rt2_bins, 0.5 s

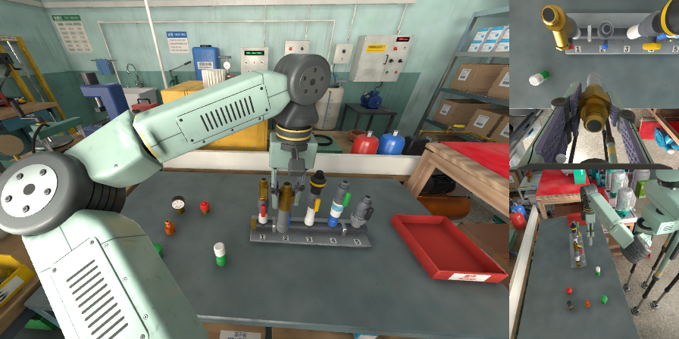R 570 -64 236, 1 0 -100, -5 -100 0, 33. Base. Camera 245 1 518, 84 1 -54, 2 -100 0

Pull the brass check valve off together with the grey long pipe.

0 101 163 75 128 128 128 203 128 128 128
